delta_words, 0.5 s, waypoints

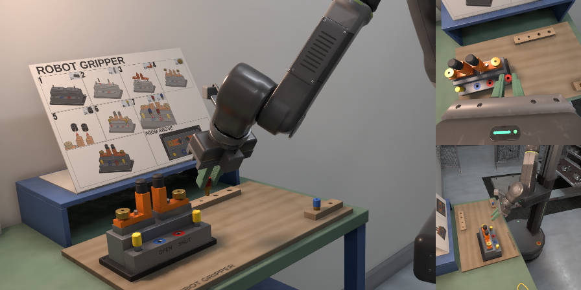R -38 300 926, -33 79 52, 84 -1 55, 15. Base. Camera 1308, -2 25 97, 100 6 0

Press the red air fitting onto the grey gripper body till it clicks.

R left 56 down 46 near 34 ccw 10 close 14 B500500499
